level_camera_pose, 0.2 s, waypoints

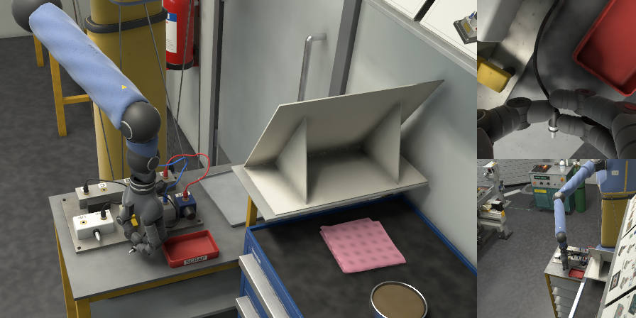R -175 1080 1153, -3 100 -3, 79 1 -61, 0, tips 0 -14 159, 15 2 159, -15 12 160. Base. Camera 1116, 4 57 82, 100 -6 0
R456770538497600497579501439000t500500500i500500500m500500500 B500500500

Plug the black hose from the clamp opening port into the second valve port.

R456767539497600496579500439000t500515490i500489493m500488494
